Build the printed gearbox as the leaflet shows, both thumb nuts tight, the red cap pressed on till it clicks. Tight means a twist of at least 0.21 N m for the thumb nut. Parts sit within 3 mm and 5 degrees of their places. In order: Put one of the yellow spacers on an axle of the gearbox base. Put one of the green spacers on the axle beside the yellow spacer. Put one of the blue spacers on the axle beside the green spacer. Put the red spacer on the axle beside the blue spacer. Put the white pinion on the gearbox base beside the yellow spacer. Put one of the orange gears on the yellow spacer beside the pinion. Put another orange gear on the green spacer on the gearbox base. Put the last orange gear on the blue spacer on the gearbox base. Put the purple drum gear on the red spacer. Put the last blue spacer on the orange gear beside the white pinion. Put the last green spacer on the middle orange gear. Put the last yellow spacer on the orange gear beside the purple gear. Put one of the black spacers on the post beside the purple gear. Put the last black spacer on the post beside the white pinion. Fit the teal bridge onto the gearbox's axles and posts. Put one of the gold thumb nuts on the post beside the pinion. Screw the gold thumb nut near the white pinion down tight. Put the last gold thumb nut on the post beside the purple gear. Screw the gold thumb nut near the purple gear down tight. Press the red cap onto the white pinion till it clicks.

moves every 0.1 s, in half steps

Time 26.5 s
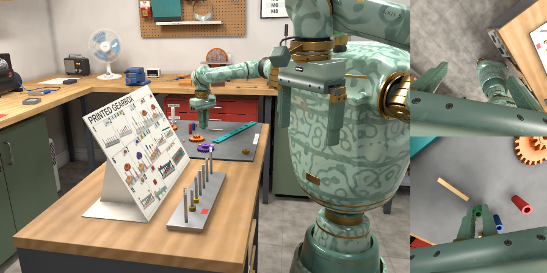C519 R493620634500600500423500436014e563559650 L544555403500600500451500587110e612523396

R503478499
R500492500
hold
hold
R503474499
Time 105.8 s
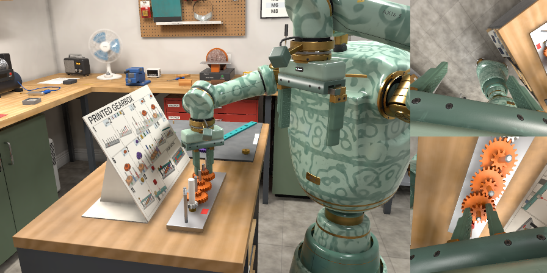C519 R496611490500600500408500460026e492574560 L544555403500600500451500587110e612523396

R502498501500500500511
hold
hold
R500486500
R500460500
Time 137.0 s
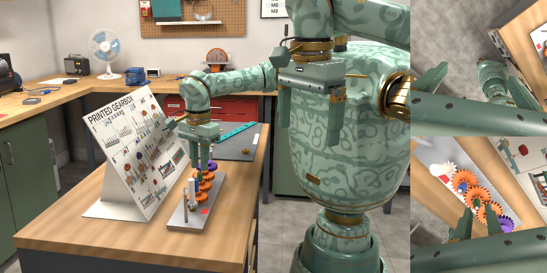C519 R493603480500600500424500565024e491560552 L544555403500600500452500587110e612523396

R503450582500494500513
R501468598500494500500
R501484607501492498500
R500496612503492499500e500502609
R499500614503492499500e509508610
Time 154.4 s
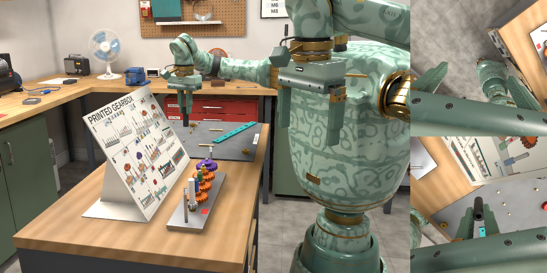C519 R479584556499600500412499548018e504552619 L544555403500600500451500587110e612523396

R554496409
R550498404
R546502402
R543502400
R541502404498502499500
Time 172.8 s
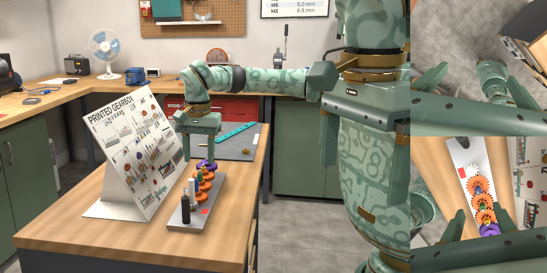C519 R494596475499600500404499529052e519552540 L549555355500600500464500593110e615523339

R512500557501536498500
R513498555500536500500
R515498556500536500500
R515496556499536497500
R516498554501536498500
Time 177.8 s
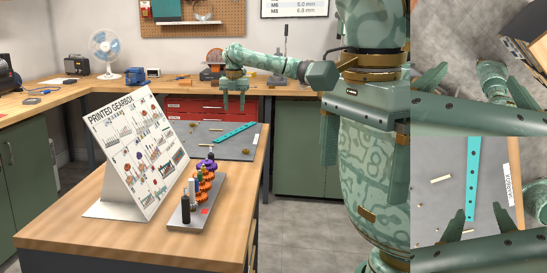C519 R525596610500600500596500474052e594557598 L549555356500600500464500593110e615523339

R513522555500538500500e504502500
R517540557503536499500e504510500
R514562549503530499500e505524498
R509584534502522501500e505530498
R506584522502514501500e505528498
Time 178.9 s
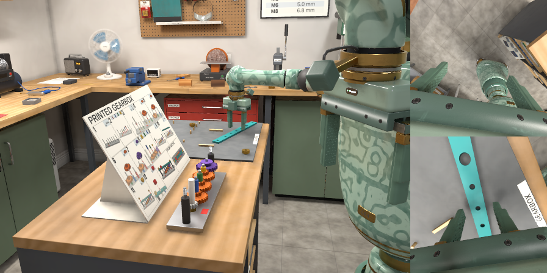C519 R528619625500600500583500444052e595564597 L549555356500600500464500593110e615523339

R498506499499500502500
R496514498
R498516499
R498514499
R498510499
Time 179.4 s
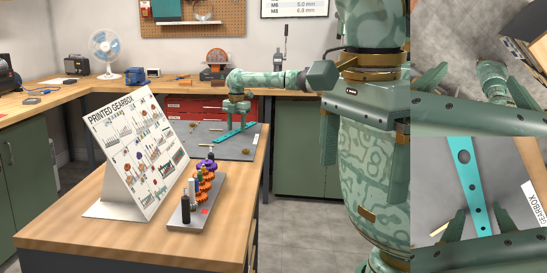C519 R528622625500600500583500444052e595565597 L549555356500600500464500593110e615523339

R501506498
hold
hold
R500498500500502500460
R500500500500502500460
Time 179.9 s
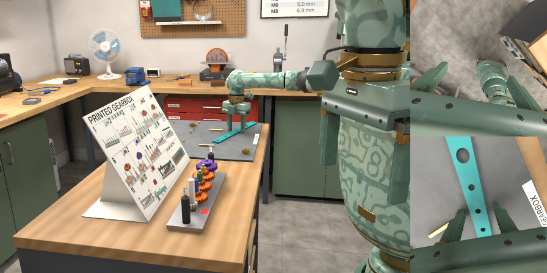C519 R528623625500600500583500444052e595565597 L549555356500600500464500593110e615523339

R500500500500500500460
R502500501500500500490
R500498500500500500490
R500492500500500500490
R500482500
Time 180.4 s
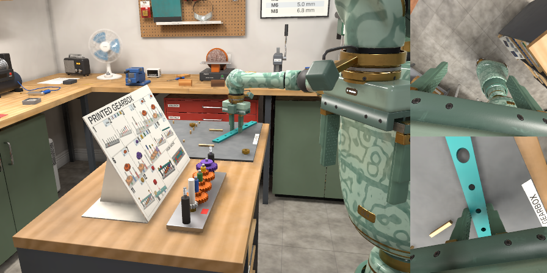C519 R528622625500600500582500443029e595565597 L549555356500600500464500593110e615523339

R501470498
R501464498
R503476499
hold
hold
hold
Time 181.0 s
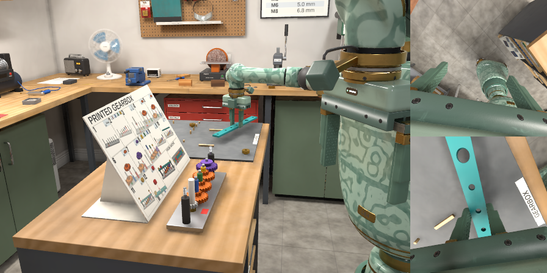C519 R528617625500600500582500443029e595563597 L549555356500600500464500593110e615523339

R500472496500498500500e500498500
R501446489500494500500e502492501
R501428478500484500500e504482500
R500422463500474500500e502480501
R495436454498468499500
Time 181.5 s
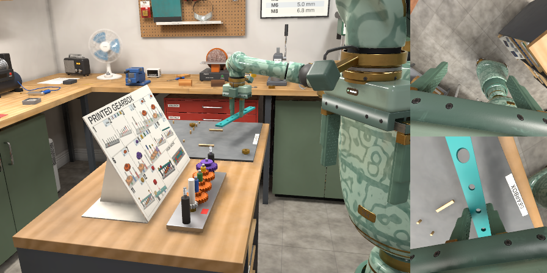C519 R528603620499600500588501453029e596560598 L549555356500600500464500593110e615524339

R496454450498464499500
R497472448498462499500
R497482446500462500500
R496488445500464500500e497502501
R498492444498464499500e497504501
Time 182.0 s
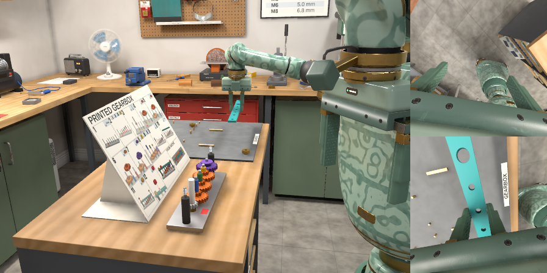C519 R527595607499600501599501483029e597558598 L549555356500600500464500593110e615523339

R498496444498464499500e496504500
R497498443498462499500
R494498444500462500500
R494498444500464500500
R497500443498464499500
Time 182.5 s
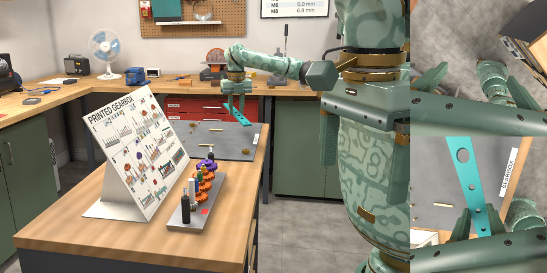C519 R525595590500600500598500521029e595558598 L549555356500600500464500593110e615523339

R496500445498464499500e484506500
R493500446500464500500e478508499
R491498445500464500500e479504500
R493498446498464499500
R493496446498462499500
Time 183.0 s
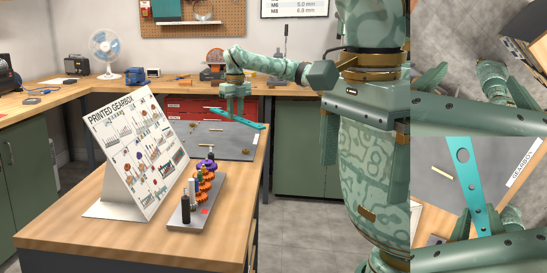C519 R523595575500600500585500553029e590559598 L549555356500600500464500593110e615523339

R492496448500462500500
R492496448499464502500
R492498448499464502500
R493500446500464500500e466500495
R491500445500464500500e460502494
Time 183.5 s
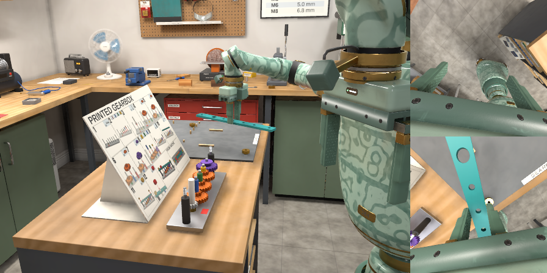C519 R521594560500600500561500579029e581558597 L549555356500600500464500593110e615523339

R489500446498464499500
R489498446498464499500
R490498447500464500500
R490498447500464500500
R489500449500462500500
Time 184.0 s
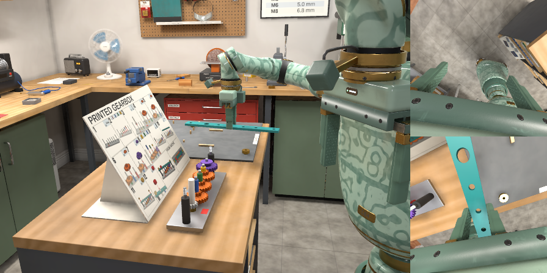C519 R518594546500600500530500595029e570555594 L549555356500600500464500593110e615523339

R489500449499464502500
R487500449499464502500
R483498447498464499500
R483496447498464499500
R485498448499464502500
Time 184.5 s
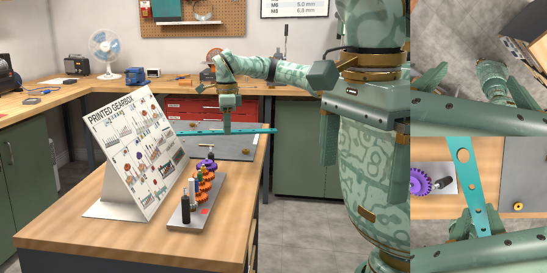C519 R514594531501600500495500600029e557552588 L549555356500600500464500593110e615523339

R486498451499464502500
R484498450500464500500
R482500449500464500500
R480500448499464502500e458486468
R481500451499464502500
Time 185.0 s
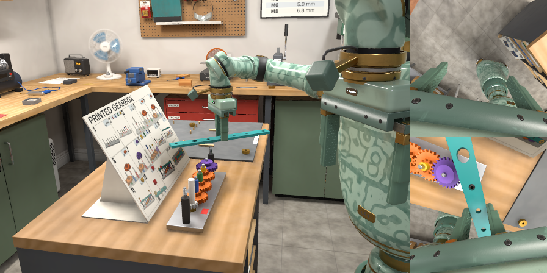C519 R509595517500600500461500592029e545550579 L549555356500600500464500593110e615523339

R481498451500462500500
R480498448500462500500
R480498448499464502500
R479498450499464502500
R478498452499464502500
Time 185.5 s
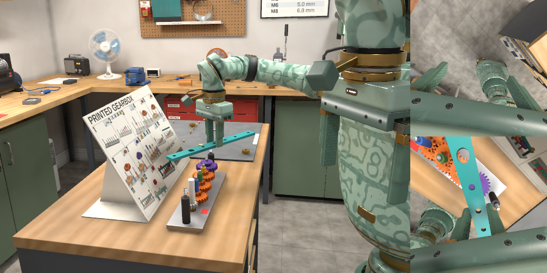C519 R503595503500600500432500573029e534548568 L549555356500600500464500593110e615523339

R479498450500464500500
R479498450500464500500
R479498450497464501500
R481500451497464501500
R483502452499464502500
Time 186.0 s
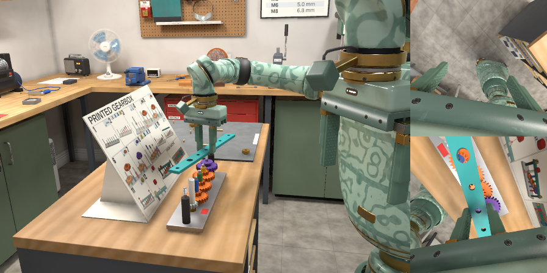C519 R498595491501600500412501548029e526549556 L549555355500600500464500593110e615523339

R482502454499466502500
R483502456500468500500
R488506468500476500500
R494508481499486502500
R498506492
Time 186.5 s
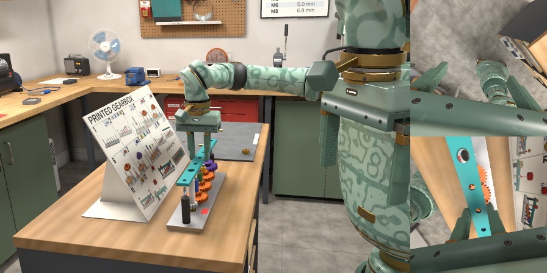C519 R494597479501600500402501521029e521551546 L549555355500600500464500593110e615523339

hold
hold
hold
R501502503
R501508503502500501500
R499510502
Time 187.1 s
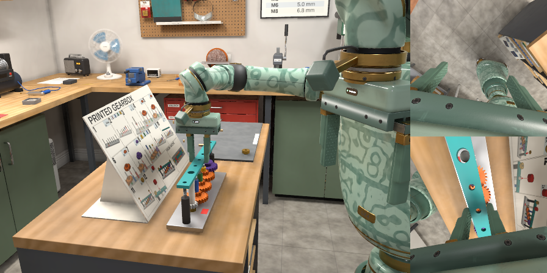C519 R493598479500600500402500521029e521552546 L549555356500600500464500593110e615523339

R500510500
R503512499
R503516499
R500516500
R499514502
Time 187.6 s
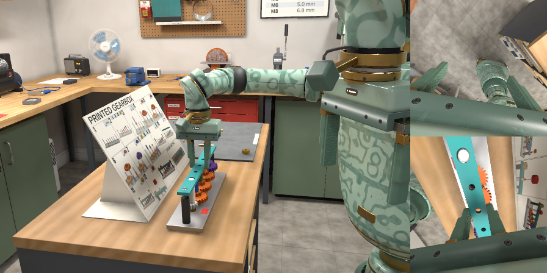C519 R493602479500600500402500521029e521554546 L549555356500600500464500593110e615523339

R501508503
R502504505
R500500504
R496500503
R496502500
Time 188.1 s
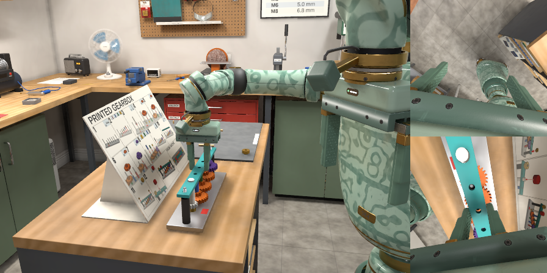C519 R493603479500600500402500521029e521555546 L549555355500600500464500593110e615523339

R496502495
R498502495
R500502496
R504498497
R505498498499500502500
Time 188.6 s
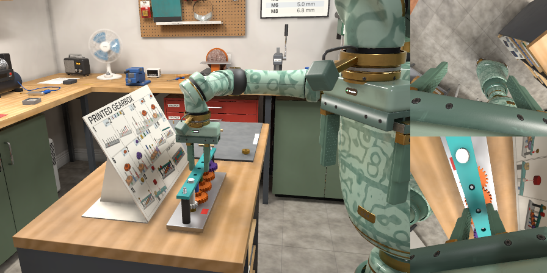C519 R493604479500600501402500521029e521555545 L549555356500600500464500593110e615523339

R506498501
R504498505
R502500505
R500500504
R497502501
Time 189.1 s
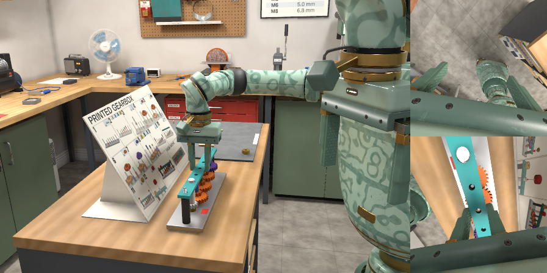C519 R494604479500600500402500521029e521555546 L549555355500600500464500593110e615523339

R496504498
R499504497
R500504500
R502502501
R502500501
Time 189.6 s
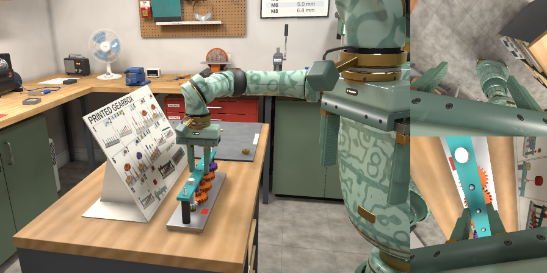C519 R493605479500600500402500521029e521556546 L549555355500600500464500593110e615523339

hold
hold
R502500501500500500514
R502500501500500500510
hold
hold
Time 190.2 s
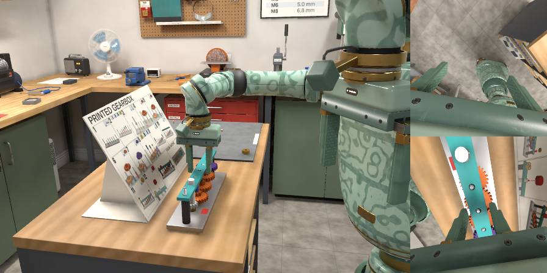C519 R493605479499600500402500521039e521556546 L549555356500600500464500593110e615523339

R501486503
R502466508500498500500
R514456528500490500511
R530458557500480500500
R538468580500474500500
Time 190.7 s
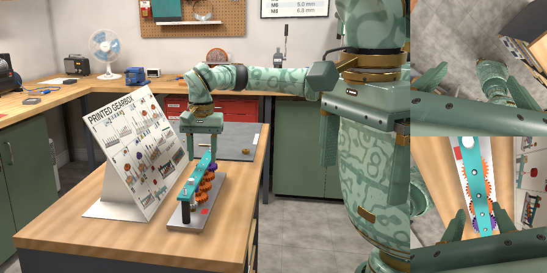C519 R496597485499600500401499514050e524552552 L549555355500600500464500593110e615523339

R542480589501470498500
R545490593501470498500
R544496595501470498500
R544498595501468498500
R543500596501468498500
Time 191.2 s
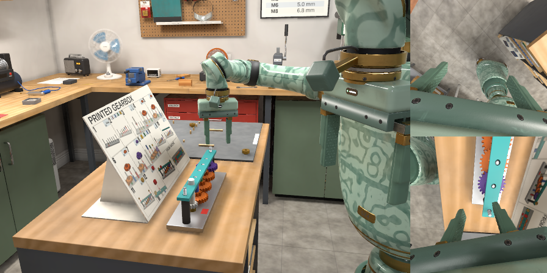C519 R508594510499600499401499486050e539553575 L549555356500600500464500593110e615523339

R545502597501468498500
R547500594501468498500
R549500593501470498500
R548502595503470499500
R546504596503470499500
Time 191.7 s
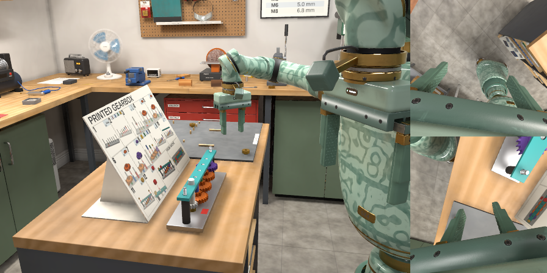C519 R519595533500600499408499460050e565553592 L549555356500600500464500593110e615523339

R544508595501468498500
R542522589501470498500
R538540580501474498500
R530560562503480499500
R520576538502486501500e546526503
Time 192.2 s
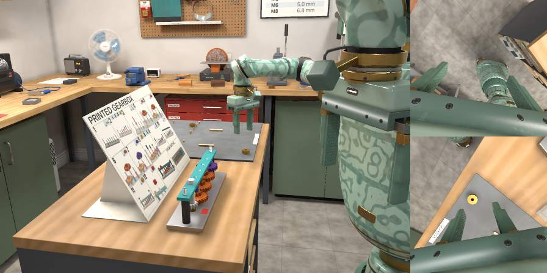C519 R530604558501600500423500436050e590555598 L549555356500600500464500593110e615523339

R510574519500492500500e529528502
R504558509
R503534504
R502512501
hold
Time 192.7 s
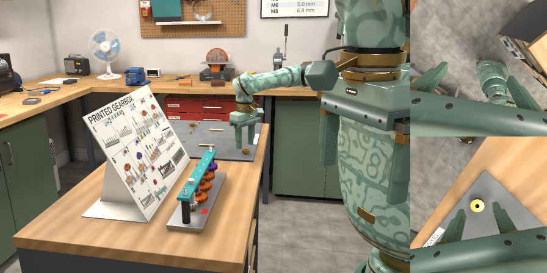C519 R532617561501600500425501433050e594559598 L549555356500600500464500593110e615523339

hold
hold
R502510501
R504520500499498502500
R504524500
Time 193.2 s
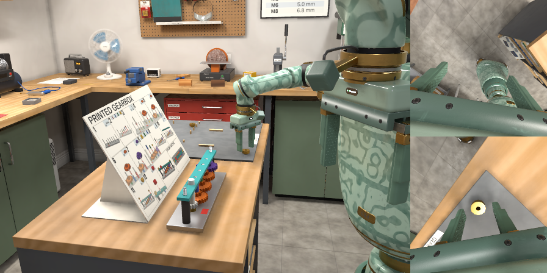C519 R532620561500600500426500433050e594559598 L549555356500600500464500593110e615524339

R502522501
R502514501
R503508499
hold
hold
hold
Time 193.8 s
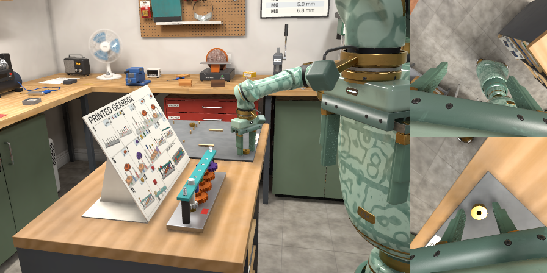C519 R532623561500600500426500433050e594560598 L549555356500600500464500593110e615524339

R500498500500500500460
R500498500500500500460
R500500500500500500461
hold
R500496500
R502488501
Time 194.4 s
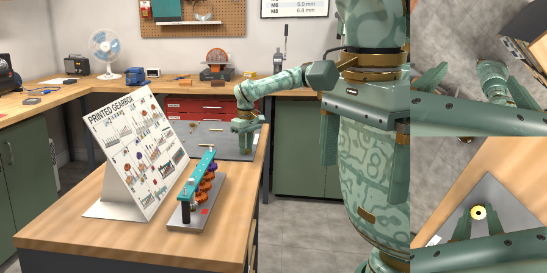C519 R532623561500600500426500433026e594560598 L549555356500600500464500593110e615524339

R502476501
R500466500e502500501
R500470500
hold
R500498500
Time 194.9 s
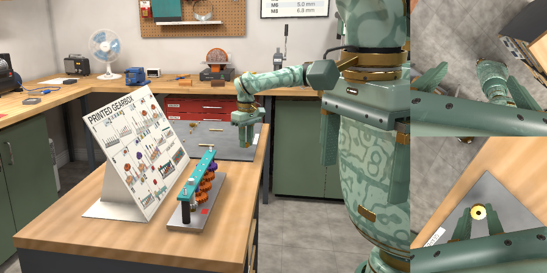C519 R532617561500600500426500433026e595559598 L549555356500600500464500593110e615523339

hold
hold
R501470498
R498442492502498501500
R491424475500490500500
